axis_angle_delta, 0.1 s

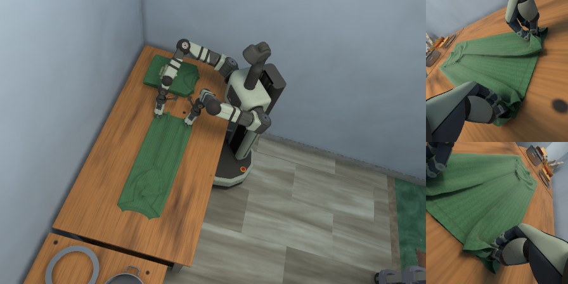R 511 -199 23, -16 -21 -96, 65 71 -26, 0, tips 7 39 103, 18 42 104, 4 50 108, -11 39 102. L 366 -82 21, -15 -20 -97, -85 -47 23, 0, tips 14 -39 103, 18 -48 105, 7 -44 104, -11 -41 102. Base. Camera 890 818 1693, -32 -37 -87, -90 41 16

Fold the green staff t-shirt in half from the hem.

right position: -0.2 -0.3 0.1; rotation: -0.38 0.93 0.05 0.2; thumb: 0.7 0.0 -0.3; index: 0.0 0.5 -0.2; middle: -0.1 0.1 -0.4; ring: -0.1 1.3 0.1
left position: -0.1 -0.2 0.1; thumb: 0.1 0.0 -0.3; index: 0.0 0.1 -0.3; middle: -0.3 -0.8 -0.1; ring: 0.0 -1.3 0.1
base: 0.0 0.0 0.0
